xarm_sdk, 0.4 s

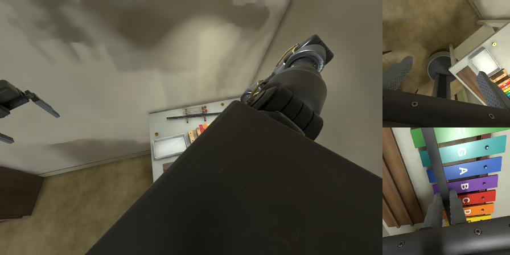R 181 -568 92, 0 0 -100, 85 -53 0, 13. L 590 102 503, 0 0 -100, 0 -100 0, 110. Base. Head -49 57. Camera 96 -53 819, 36 -41 -84, -75 -66 0
right.set_servo_cartesian([181.2, -568.2, 91.6, -179.8, -0.1, 57.9])
right.set_gripper_position(102)
left.set_servo_cartesian([589.6, 101.6, 503.2, -180.0, 0.0, 0.0])
left.set_gripper_position(850)
base.move(0.0, 0.0, 0.0)
head.move(-48.7, 57.3)

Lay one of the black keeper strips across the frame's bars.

right.set_servo_cartesian([180.4, -567.5, 87.7, -179.9, 0.0, 58.0])
right.set_gripper_position(69)
left.set_servo_cartesian([589.4, 101.7, 503.3, -180.0, 0.0, 0.0])
base.move(-0.1, 0.0, 0.0)
head.move(-48.6, 57.3)
